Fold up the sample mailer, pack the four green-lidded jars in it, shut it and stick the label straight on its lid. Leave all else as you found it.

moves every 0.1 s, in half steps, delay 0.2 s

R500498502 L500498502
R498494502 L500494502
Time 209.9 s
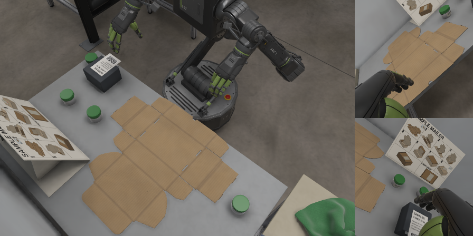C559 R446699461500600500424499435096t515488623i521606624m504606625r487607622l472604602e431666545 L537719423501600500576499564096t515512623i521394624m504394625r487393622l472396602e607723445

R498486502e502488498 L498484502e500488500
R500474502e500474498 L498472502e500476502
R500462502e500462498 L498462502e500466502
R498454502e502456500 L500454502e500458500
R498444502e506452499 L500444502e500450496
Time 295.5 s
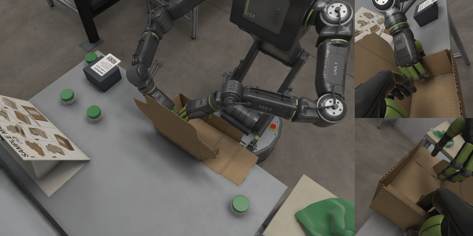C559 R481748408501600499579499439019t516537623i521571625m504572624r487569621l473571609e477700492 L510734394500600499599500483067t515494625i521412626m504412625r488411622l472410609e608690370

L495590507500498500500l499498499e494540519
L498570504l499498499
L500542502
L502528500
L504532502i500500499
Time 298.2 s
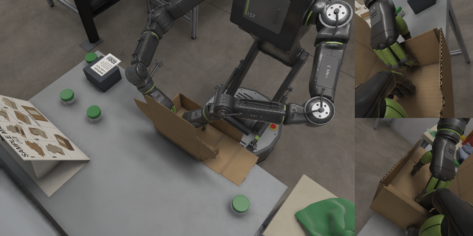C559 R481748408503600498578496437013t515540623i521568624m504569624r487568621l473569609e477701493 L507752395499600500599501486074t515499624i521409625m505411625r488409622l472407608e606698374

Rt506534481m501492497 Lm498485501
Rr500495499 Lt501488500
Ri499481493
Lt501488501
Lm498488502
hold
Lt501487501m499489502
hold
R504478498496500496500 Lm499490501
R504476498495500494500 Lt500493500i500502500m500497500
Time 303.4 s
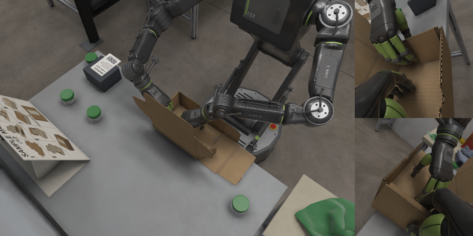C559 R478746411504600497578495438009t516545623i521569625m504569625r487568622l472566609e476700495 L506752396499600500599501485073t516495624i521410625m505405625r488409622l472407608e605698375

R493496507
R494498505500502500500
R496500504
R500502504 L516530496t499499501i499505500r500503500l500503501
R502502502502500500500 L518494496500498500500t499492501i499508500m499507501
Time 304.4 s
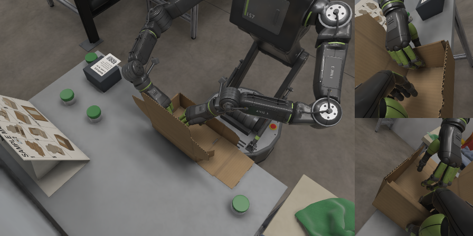C559 R479747410504600497579495438009t516544623i521568625m504568625r487566621l472564609e476701495 L511738395492600500599508492025t516465621i521430624m504420624r488416622l472415609e613694371

L496454539500480520500
L476486563496478519500i500497501m500500501r500501500l500501500e468536521
L464502578496476519500t500502500r500501500e447550534
L462506580496474521500t500499500i500501500m500501500r500502500l500502500
L462508582496474521500t500499500
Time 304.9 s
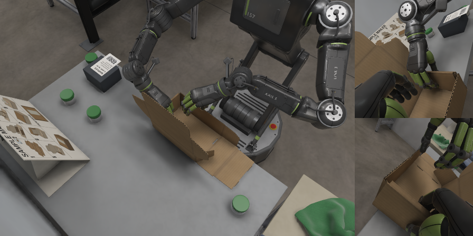C559 R479747411504600497578495438009t516544623i521568625m504567624r487566621l472564609e477701495 L508727407473596495596527511050t515485625i521421626m504421626r488420622l472418609e610700374

L462510576496476519500
L466524556496480517500
L473538531497486512500
L485528514499494506500
hold
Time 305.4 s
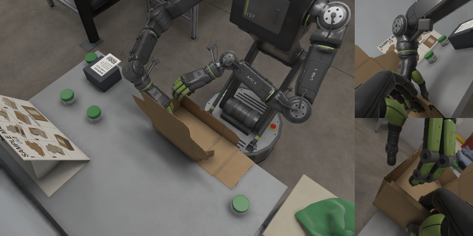C559 R479747411504600497578495438008t516545623i521568625m504567624r487566621l472564609e476701495 L497732424460591486586543530048t515485625i521422625m504421625r488421622l472419609e598716390

hold
hold
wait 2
L504498498
L504500496
hold
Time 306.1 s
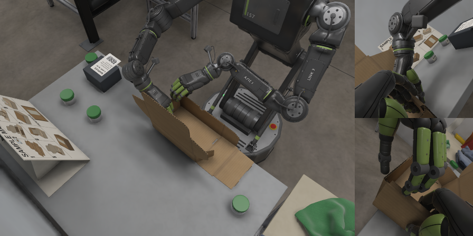C559 R479747411504600497578495438008t516544623i521568625m504567624r487566621l472564609e476701495 L496734424459590486585543530048t515485625i521422625m504421625r488421622l472419609e598717391

L502498500
Rt503535477i499477492m501491497
hold
L506498499500504502500
L512498497498508502500
L512504497498508500500e515492486
L506512497e507496493
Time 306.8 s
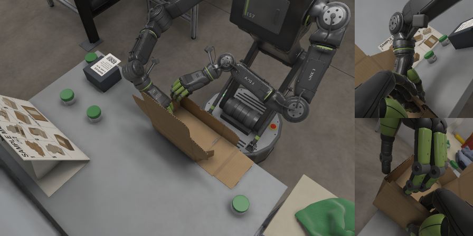C559 R478747411504600497578495438008t516545623i520568625m504568624r487566621l472564609e476701495 L497734423458590486585544528048t515485625i521422625m504421625r488421622l472419609e600717390

L502518500e506504499
L502520500e506506503
L504518498
L504524498i499503500
L504528496
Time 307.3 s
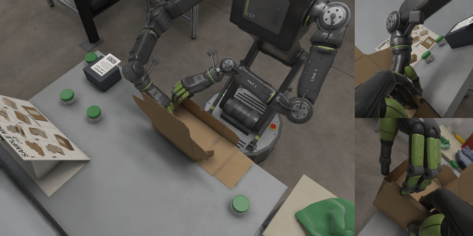C559 R478747411504600497578495438008t516545623i520568625m504568624r487566621l472564609e477701495 L498737423457589487586545525050t515485625i522419625m504421625r488421622l472419609e602717389

L506532495502498496500i499506501
L503532494i499508501
Li498512500
Li497514500
L506510495i496514499
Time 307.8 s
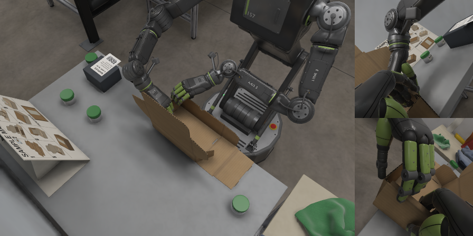C559 R478747411504600497578495438008t516545623i520568625m504568624r487566621l472564609e477701495 L498740423456589487585546525051t515485625i524414626m503423625r488421622l472419609e603718390

Li496516499m502497501
Li496517499
L506508495i496518498
L506496497i495519498m502496502
L504480498500498498500i495520498m503495502
Rt502532480 L500464502500500502500i496519497
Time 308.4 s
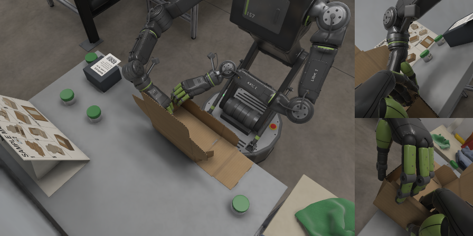C559 R479747411504600497578495438007t516546622i520568625m504567624r487565621l472564609e477701495 L498740423457589487586545525049t515485625i523416626m503425625r488421622l472419609e603718390

L499454506i496517497m503491501
L497462512m504489501e481484492
L494472519500504500500i496515496m504488501e478488498
L494478519i497515496m504487501e484494502
L497478514m505486501
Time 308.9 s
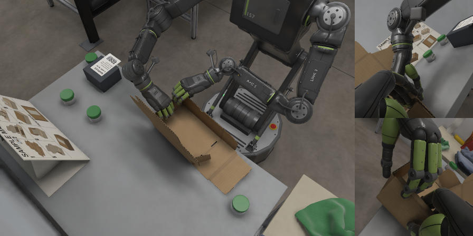C559 R479746411505600497579494438005t517547622i521568625m505566624r487564621l472564609e476701496 L497736422459590487586543527045t515485625i521422626m502427625r488421622l472419609e599716389

L501480512499504506500m505485501
Lm505484501
Lm506483501
Lm506483501
L504478516m507482501
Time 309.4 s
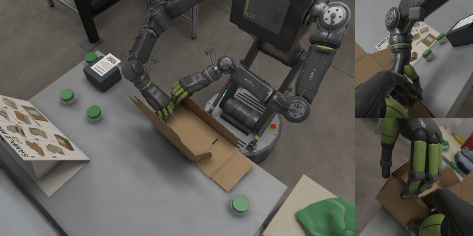C559 R479746411505600497579494438005t517547622i521568625m505566624r487564621l472564609e476701496 L497736423460591487587542527046t515485625i521421626m502426625r488421622l472419609e598716390

L508478517m507482501
Rt503531480m500492497r501496499 L512476521m508482501
L512476523m508482501
L512474523i496519496m509483501
L510472523
